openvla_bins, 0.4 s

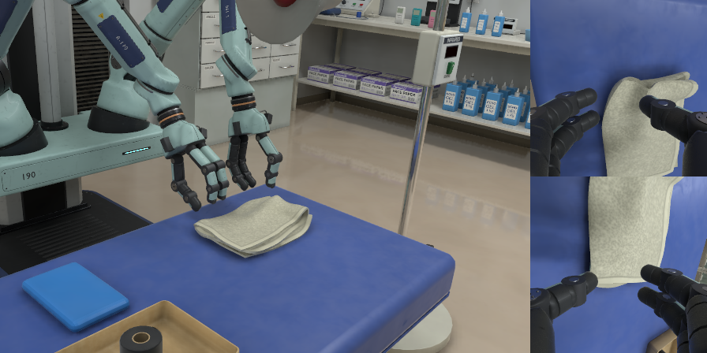R -135 46 1214, 39 92 -3, 67 -31 -67, 50, tips 0 -37 176, 15 36 178, -15 36 178. L -17 8 1345, 18 97 17, 76 -3 -65, 50, tips 0 37 176, 15 -35 178, -15 -36 178. Camera 569, 7 -93 -36

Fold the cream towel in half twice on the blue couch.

127 117 125 148 121 152 85 128 128 128 128 128 128 128 128 128 127 112 123 142 123 144 84 128 128 128 128 128 128 128 128 128
